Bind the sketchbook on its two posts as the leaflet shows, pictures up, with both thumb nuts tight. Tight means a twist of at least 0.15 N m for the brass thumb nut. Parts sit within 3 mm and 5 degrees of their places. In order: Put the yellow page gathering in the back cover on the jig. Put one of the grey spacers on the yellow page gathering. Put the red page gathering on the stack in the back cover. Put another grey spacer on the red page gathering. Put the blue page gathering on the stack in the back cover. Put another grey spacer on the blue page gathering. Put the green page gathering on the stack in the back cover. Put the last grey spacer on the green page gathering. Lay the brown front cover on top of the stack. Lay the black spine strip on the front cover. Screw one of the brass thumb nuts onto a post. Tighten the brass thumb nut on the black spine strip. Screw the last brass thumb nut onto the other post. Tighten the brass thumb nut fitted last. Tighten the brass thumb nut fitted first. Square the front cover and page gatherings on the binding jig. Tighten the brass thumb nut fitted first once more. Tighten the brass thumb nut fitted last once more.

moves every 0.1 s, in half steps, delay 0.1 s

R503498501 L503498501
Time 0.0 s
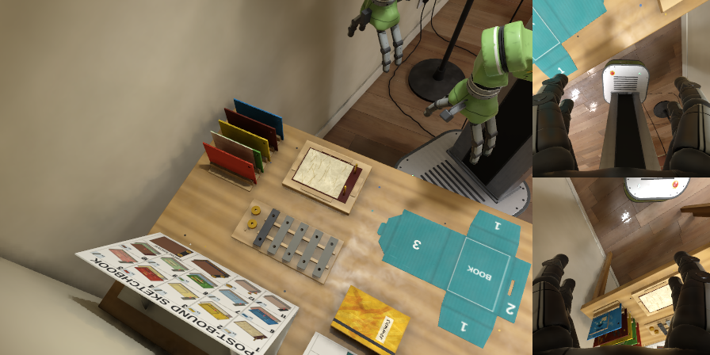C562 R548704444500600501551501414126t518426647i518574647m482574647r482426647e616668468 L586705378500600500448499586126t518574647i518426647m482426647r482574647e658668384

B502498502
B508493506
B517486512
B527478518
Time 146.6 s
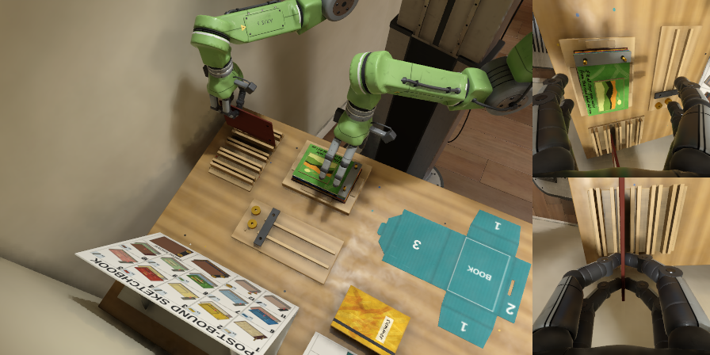C562 R453718413500600501450501413000t519496645i518509645m482508645r482495645e520667452 L524721372482595476450470418126t518574647i518426647m482426646r482574646e607685392

R479458448501504497500 L494482502479504517500
R479456444501504497500 L494484502479504517500
R482458440502504499500 L492486501479504517500
R487460436502504499500 L494486500479504517500
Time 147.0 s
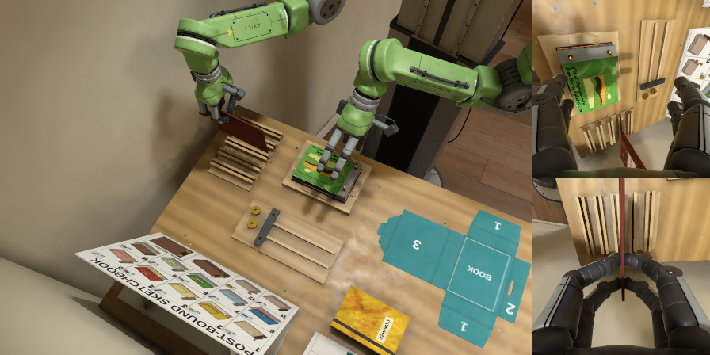C562 R449710402502600503447503415000t519496645i518509645m482508645r482495645e512663445 L522717372470588464453453425126t518574647i518426647m482426646r482574646e613685391

R494462433502506499500 L494486500479504517500
R508464425502510499500 L491488499477506518500
R520470418502512499500 L488488498477504518500
R531472418501512497500e485474454 L488488498479504517500
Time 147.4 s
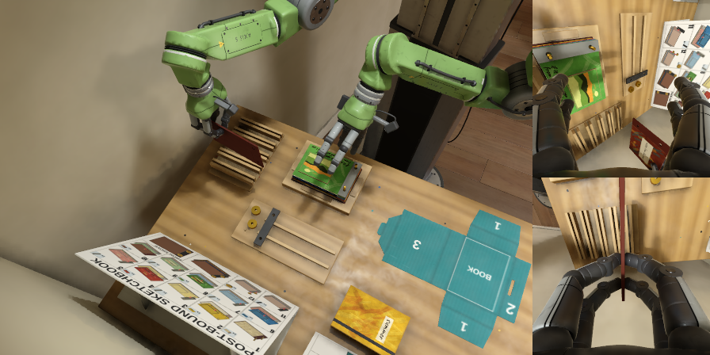C562 R448703387503600505443506418000t519496645i518509645m482508645r482495645e505658436 L519715371459577452457437435126t518574647i518426647m482426646r482574646e618685389

R537474428501512497500 L487490499478504516500
R543480447499512498500 L484490498476506516500
R549488467500510500500e515492489 L481490497477506518500
R552488474500510500500 L481490497479504517500
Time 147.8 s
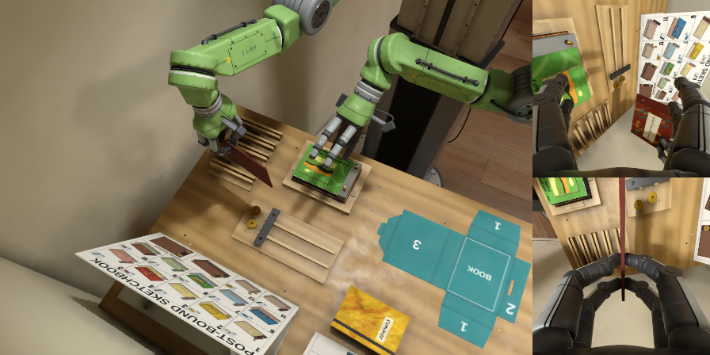C562 R456699374505600506436508423000t519496645i518509645m482508645r482495645e503653428 L516712370449564442463423448126t518574647i518426647m482426646r482574646e620686386

R555488477499510498500 L480492498479504517500
R552492479497510499500 L479494496477504518500
R544494480498508501500 L476492495477506518500
R534494482500508500500t499529480i500457466r500541467 L478494494479506517500
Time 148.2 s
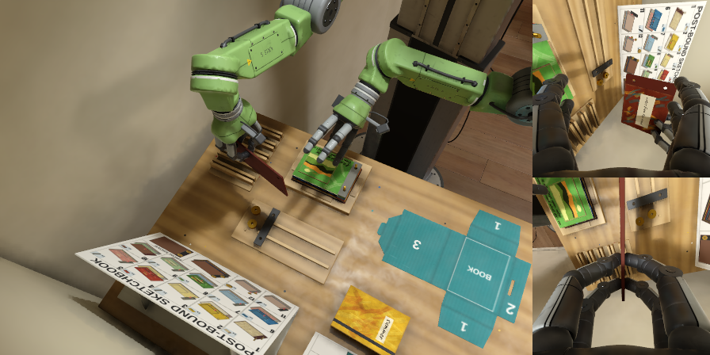C562 R466697369505600505431507428000t519496645i518509645m482508645r482495645e507653427 L511710369441547435472412461126t518574647i518426647m482426646r482574646e621686385

R523496488499508498500 L478496494479504517500
R513498495499506498500 L476494495477504518500
L474494496477504518500
R501498502 L474494496479506517500
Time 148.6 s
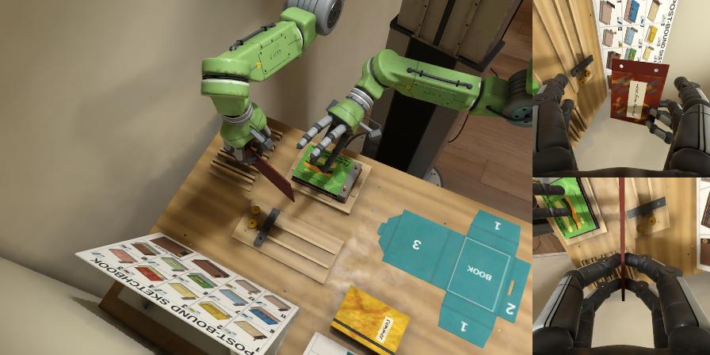C562 R470696367505600505428507431000t518496645i518508645m482508645r482495645e509654426 L505708367434529431482404476126t518574647i518426647m482426646r482574646e620687385

L471496493479506517500
L470498491476504516500
L473500492478504516500
L484500498
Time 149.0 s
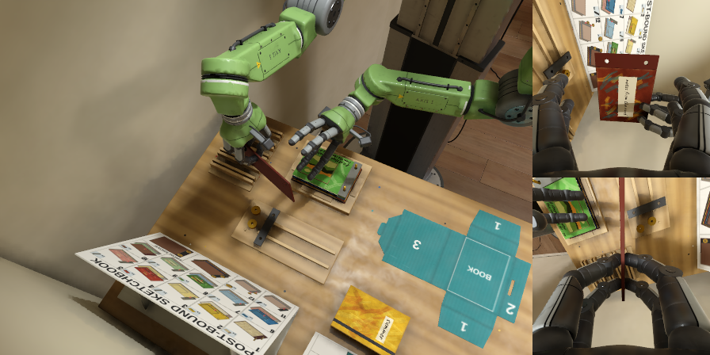C562 R470696367506600505428508431000t518496645i518508645m482508645r482495645e509654426 L499707365429511430493401492126t518574647i518426647m482426646r482574646e617689387

hold
hold
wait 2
L497500499
L493502494
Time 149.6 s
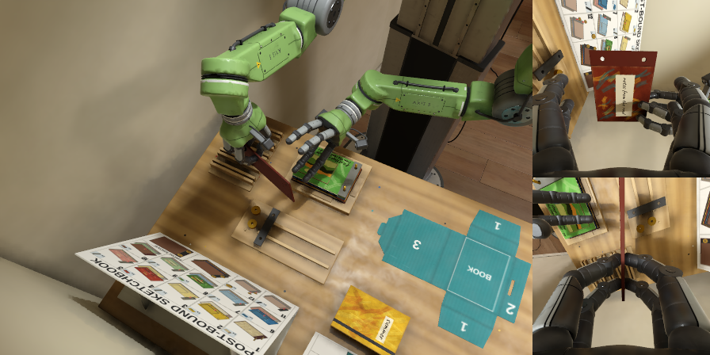C562 R470696367506600505428507431000t518496645i518508645m482508645r482495645e509654426 L498707365428507431495400495126t518574647i518426647m482426646r482574646e615689387

L488502486
L482502482
L478502479
L476502478
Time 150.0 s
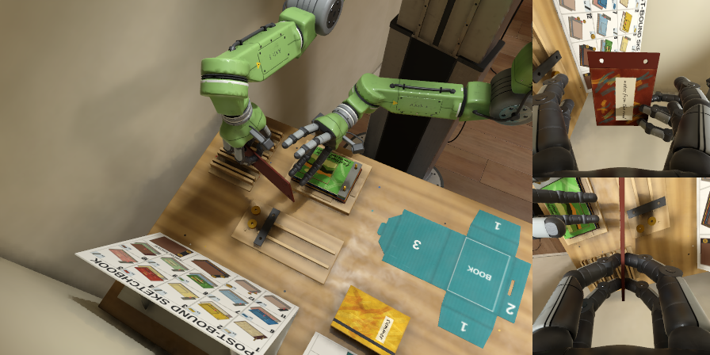C562 R470696367506600505428508431000t518496645i518508645m482508645r482495645e509654426 L495708362428507430495400495126t518574647i518426647m482426646r482574646e614690389

L474500478
L474500478502502499500
L476502480
L480500482
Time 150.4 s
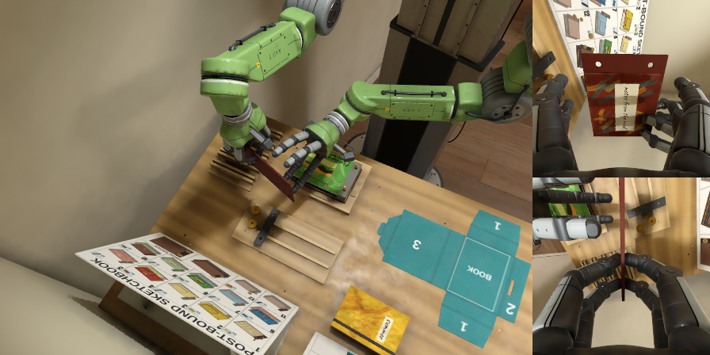C562 R470696367506600505428508431000t518496645i518508645m482508645r482495645e509654426 L489709357428507431495400495126t518574647i518426647m482426646r482574646e610690390

L486500486
L490498491
hold
Rt500528480i500457465m500457465r500540468
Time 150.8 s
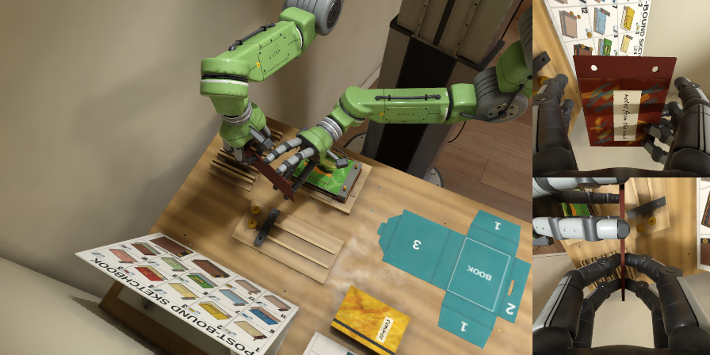C562 R470696367506600505428508431000t518496645i518508645m482508645r482495645e509654426 L485709354428508431495400494126t518574647i518426647m482426646r482574646e607690391

hold
L503498501
Lt500497500i500503500m500503500r500496500
Lt500495500i500505500m500505500r500494500
Lt500495500m500505500r500494500
Lt500496500i500504499m500505500r500495500
Lt500497500i500504500m500505500r500494500
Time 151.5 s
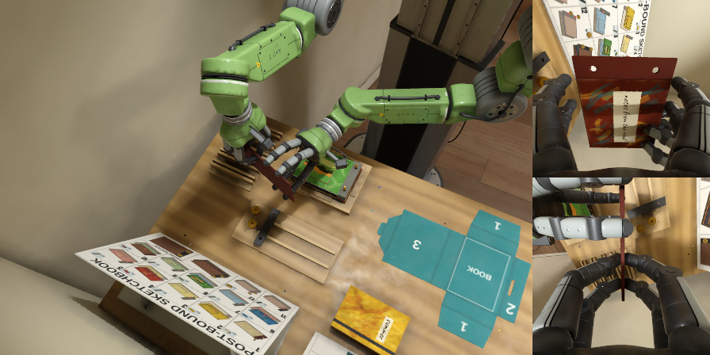C562 R470696367506600505428508431000t519496645i518508645m482508645r482495645e509654426 L485709354428508431495400494122t518569647i518431647m482431647r482568646e606690391

Lt500497500i500504500m500505500r500499501
Lt500497500i500505500m500504500
Lt500497500m500504500
Lt500502500i500504500m500499500
Lt500497501i500505501m500505501r500494501
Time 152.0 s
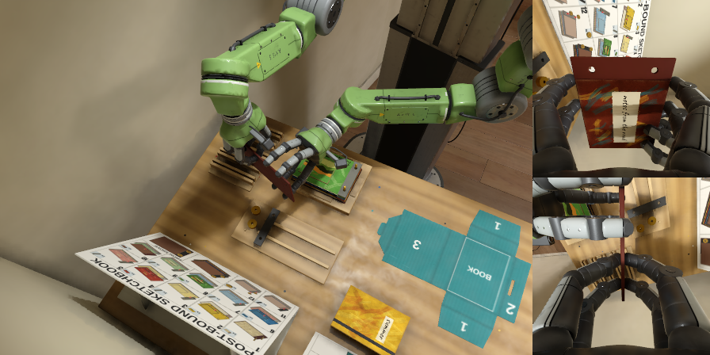C562 R470696367505600505428508431000t519495645i518508645m482508645r482495645e509654426 L485709354428508431495400494113t518567646i518438647m482437647r482567647e606690391

Lt500488502i500514502m500516502r500483503
Lt500481502i500524502m500526501r500474503
Lt500481502i500526502m500527501r500472503
Li500526502
L502500504
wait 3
R503498501500500500500t500516491i500475485m500475485r500523487
Rt500499500i500499500m500499500r500501500
Ri500501500m500501500r500499500
Rt500499500i500501500m500501500r500499500
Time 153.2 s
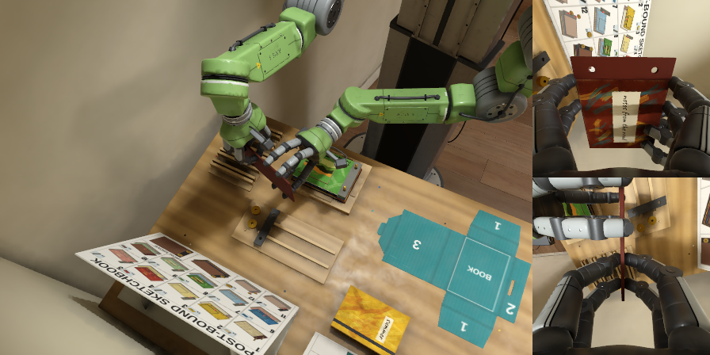C562 R470696367505600506428508431000t519493646i518510646m482509646r482493646e509653426 L485709354428508431495400494109t518564647i518439647m482439647r482565647e606690391

Rt500499499i500501499m500501499r500499499
Rt500498499i500502499m500502499r500499499
Rt500491500i500508500m500508500r500490500
Rt500491501i500508501m500508501r500489501
Rt500493501i500505501m500505501r500492501
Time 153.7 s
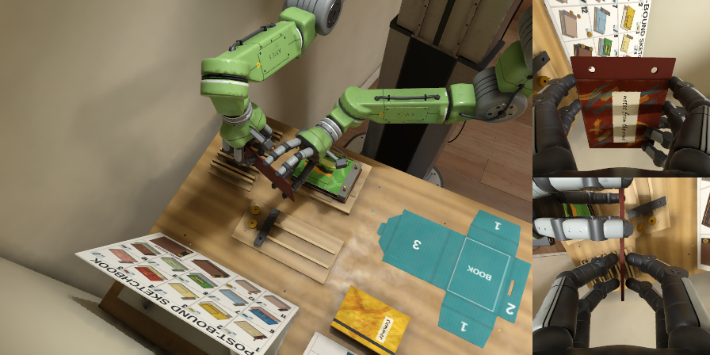C562 R470696367506600505428508431012t519487646i518515646m482515646r482487646e509653426 L485709354428508431495400494109t518564647i518439647m482439647r482564647e606690391

Ri500501501
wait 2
R502498504 L506500498
R500498504 L510504494
R494498507e499492503 L517512489
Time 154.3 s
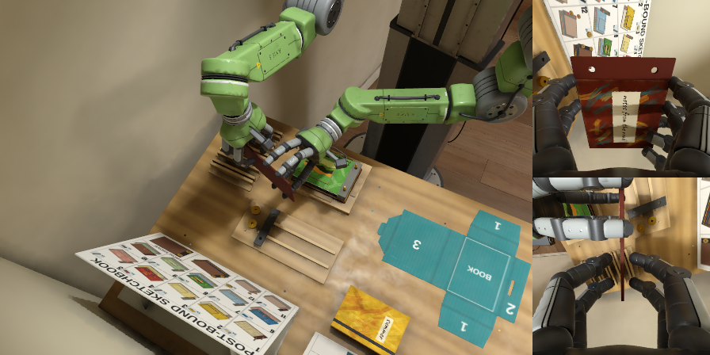C562 R470696367506600505428508431020t519482646i518518647m482518646r482482646e509653426 L485709354428508431495400494109t518564647i518439647m482439647r482565647e607690391

R493498509 L521518487502500499500e515504500
R491498510 L523520493507498495500
R491500510 L524518501513496490500
R489498509500498500500 L525508509520496485500
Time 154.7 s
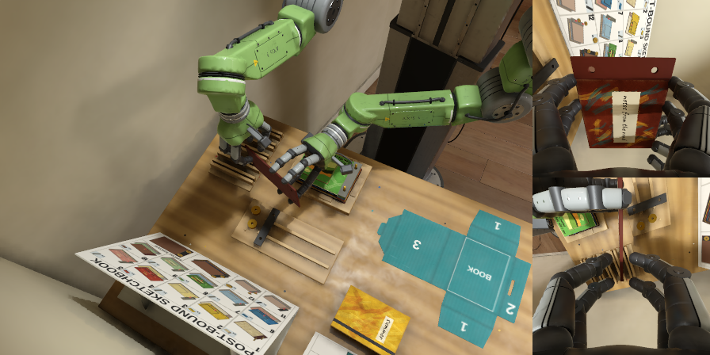C562 R469697368506600505428508431020t519482646i518518647m482518646r482482646e509653427 L489713352428510431493401492109t518564647i518439647m482439647r482564647e610691391

R488502514498496501500 L528504514525494481500
R483502516499494503500 L527504519526494478500
R481504517499494503500 L526506520528494478500
R481504517498492501500 L525506518528496478500
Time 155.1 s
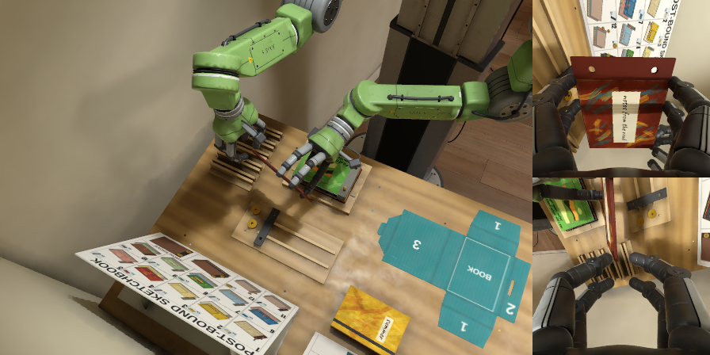C562 R466697371505600505430507429020t519482646i518518647m482518646r482482646e508653428 L494715354433529432482404476109t518564647i518439647m482439647r482564647e613689390

R482506518498492501500 L523504519528494480500
R482506520499492503500 L523506519528494480500
R482506520499494503500 L522506517526494478500
R480504519498494501500 L522506517526494478500
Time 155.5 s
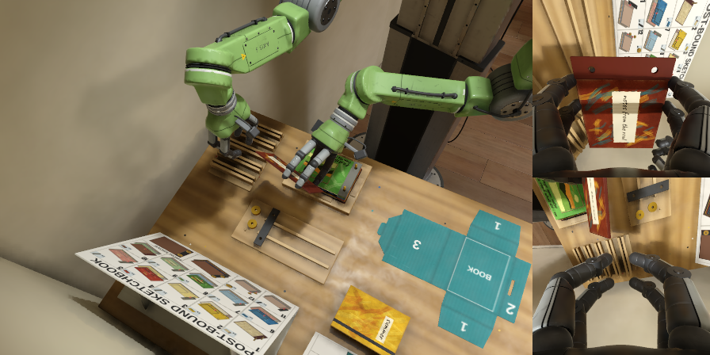C562 R461698374504600504433506426020t519482646i518518647m482518646r482482646e507654430 L499717358442552437470415458109t518564647i518439647m482439647r482564647e613688390

R480504519500492500500 L526506520528494478500
R480508519501492502500 L526506520528494478500
R481508517499492503500 L526506515528494478500
R484506518499494503500 L526506515528494478500
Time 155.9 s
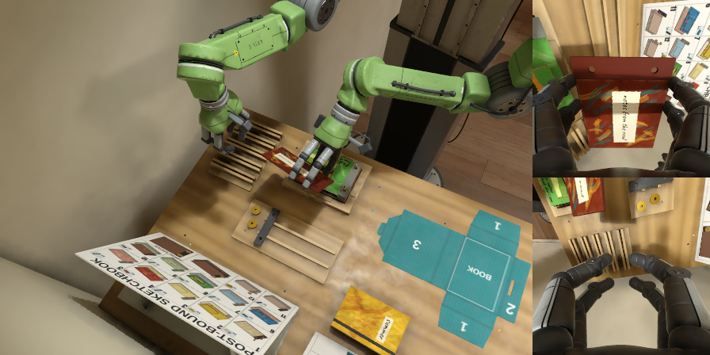C562 R457699378503600504437505422020t519482646i518518647m482518646r482482646e506655431 L504719362453571447460430441109t518564647i518439647m482439647r482564647e610687391

R484504520498494501500 L526506515528494480500
R482504518498492501500e497496508 L524506516526494478500e484496502
R482504518498492501500 L525506513526494478500
R481504517499492503500 L523506514528494478500
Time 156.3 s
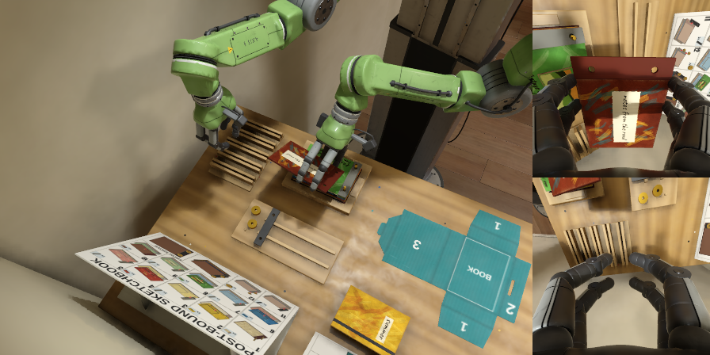C562 R453701381502600503441504419020t519482646i518518647m482518646r482482646e506655433 L510721365467586461453449428109t518564647i518439647m482439647r482564647e606686391

R483506516499492503500 L524508516528494478500
R481504517499492503500 L522508517528494478500i500527502m500528502r500475503
R479504517498494501500 L522510517528494478500
R479504517498494501500 L524508516528494478500
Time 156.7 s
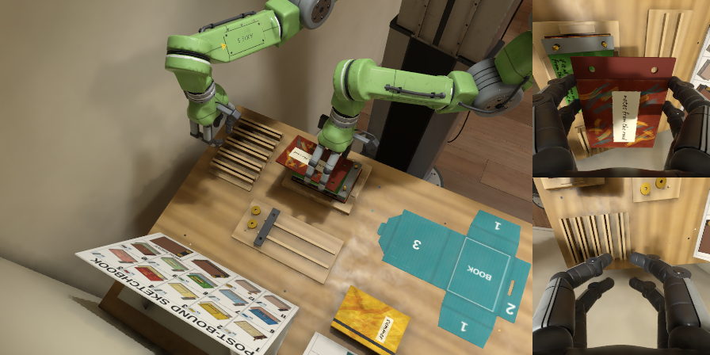C562 R449702384501600502446502416020t519482646i518518647m482518646r482482646e505656434 L515723369482596477450471418109t518564647i518439647m482439647r482564647e600684391

R480506519499494503500 L526508515526494478500
R484506520499494503500 L523514514521496483500
R487504521498494501500 L520522511516498487500
R490502522 L515532511
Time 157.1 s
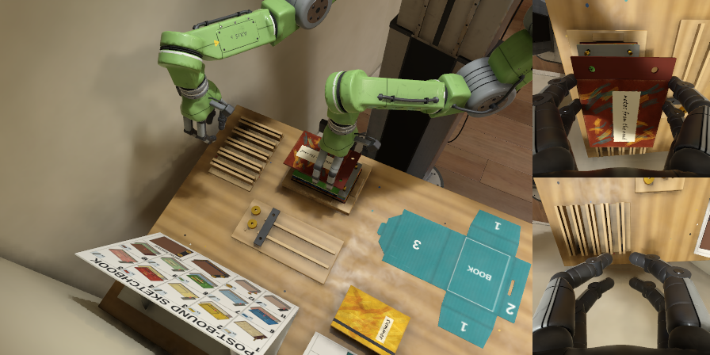C562 R444704388500600501450501414020t519482646i518518647m482518646r482482646e503656436 L520726372496600494451493413109t518564647i518439647m482440647r482565647e595682390

R490502524 L511538511504498498500
R490502524 L510542509
R490502522 L509540507
R492502516 L509530507
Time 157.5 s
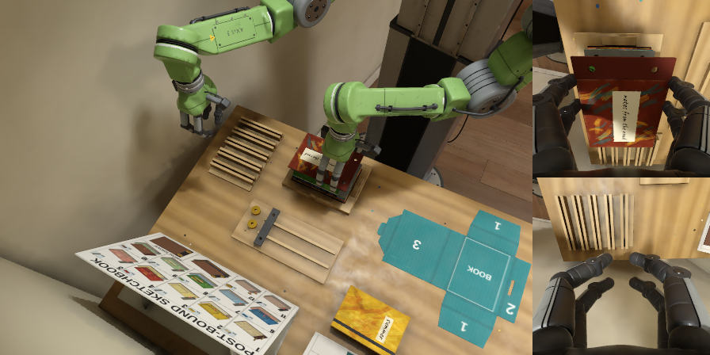C562 R441704392500600500451500413020t519482646i518518647m482518646r482482646e503657437 L522734374499600499451499413109t518564647i518439647m482440647r482565647e597684390

R496502510 L507520506
hold
hold
hold
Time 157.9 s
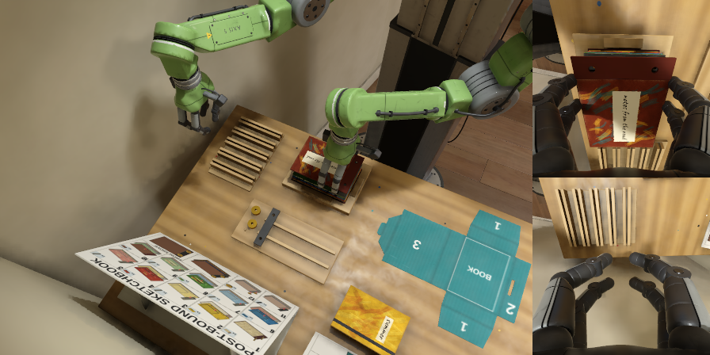C562 R440705394500600500451500413020t519482646i518518647m482518646r482482646e503657438 L523738376499600499451498413109t518564647i518439647m482440647r482565647e599685390

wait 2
L502498499
L501500497
L500502496503500501500
hold
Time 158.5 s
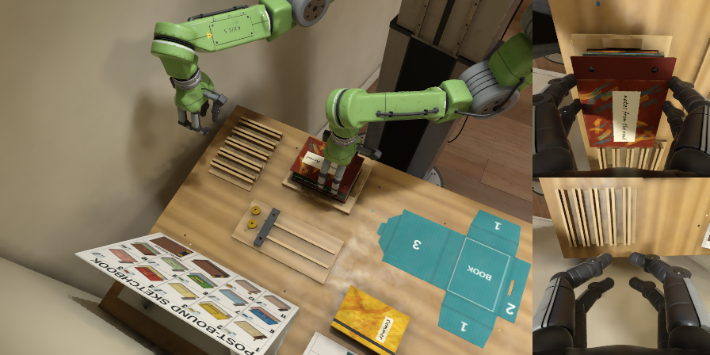C562 R440705394500600500451500413020t519482646i518518647m482518646r482482646e503657438 L523739375499600499451498413109t518564647i518439647m482440647r482565647e599685390

L502504499
L502506499
L502508499
L500506500
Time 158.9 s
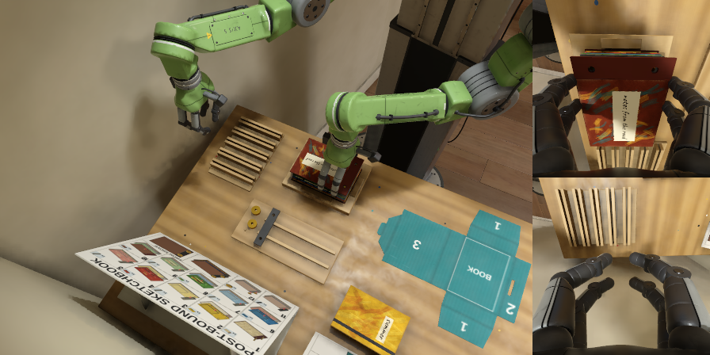C562 R440705394500600500451500413020t519482646i518518647m482518646r482482646e503657438 L523740375499600500451499413109t518564647i518439647m482439647r482565647e598686390

L501506502
hold
hold
L503500501
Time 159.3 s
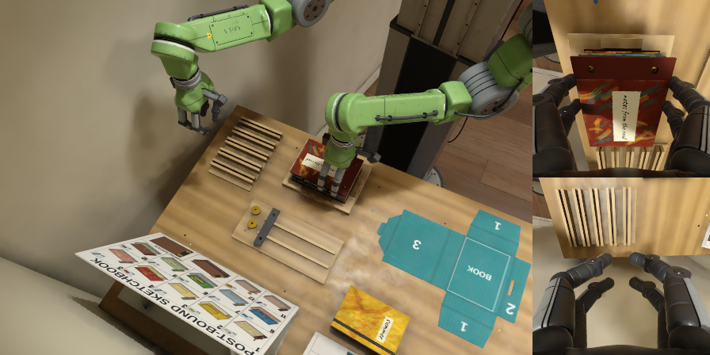C562 R440705394500600500451500413020t519482646i518518647m482518646r482482646e503657438 L523741375499600500451499413109t518564647i518439647m482439647r482564647e598686390

hold
hold
L503508501
L503518501501500502500
hold
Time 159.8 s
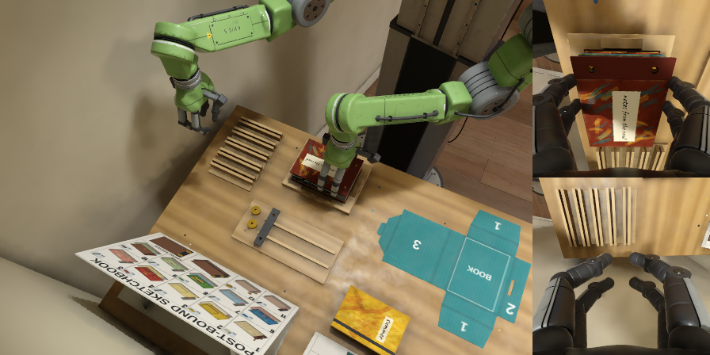C562 R440705394500600500451500413020t519482646i518518647m482518646r482482646e503657438 L523741375499600500451499413109t518564647i518439647m482439647r482564647e599686390

L502504499
hold
hold
Lt500486502i500520502m500521502r500481503
Lt500495501i500507501m500507501r500494501
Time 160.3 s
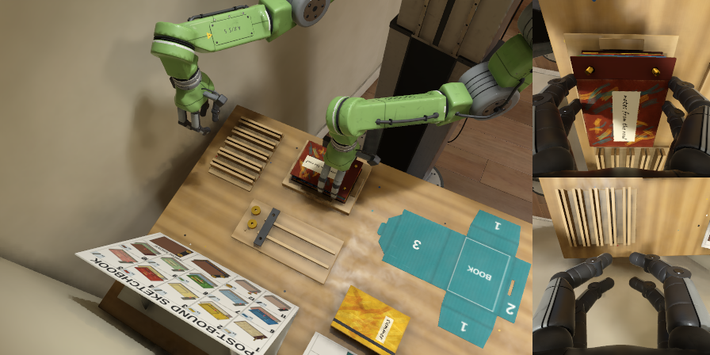C562 R440705394500600500451500413020t519482646i518518647m482518646r482482646e503657438 L523743375498600500451499413109t518564647i518439647m482439647r482565647e599686390

Lt500501500i500499500m500499500r500501500
Lt500501500i500499500m500499500r500501500
Lt500502500i500498500m500499500r500502500
Lt500502500i500498500m500498500r500502500
Lt500505500i500494500m500494500r500505500
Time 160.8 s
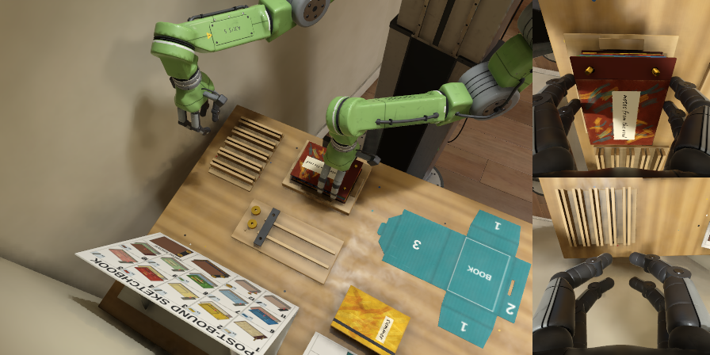C562 R440705394500600500451500413020t519482646i518518647m482518646r482482646e503657438 L523743375498600500451499413115t518567647i518436647m482437647r482567647e599686390

Lt500505500i500493500m500492500r500505500
Lr500503500
hold
Li500499500m500499500r500499500
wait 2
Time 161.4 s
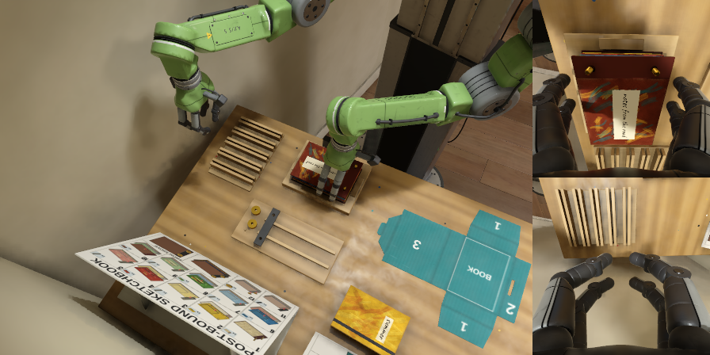C562 R440705394500600500451500413020t519482646i518518647m482518646r482482646e503657438 L523743375498600500451499413126t518573647i518428647m482428647r482572647e599686390

L503490501t500499500
L501478502t500495501i500507502m500506502r500494502
L495462498499500498500t500499500i500501500m500501500r500499500
L485454491498498496500
L465454478
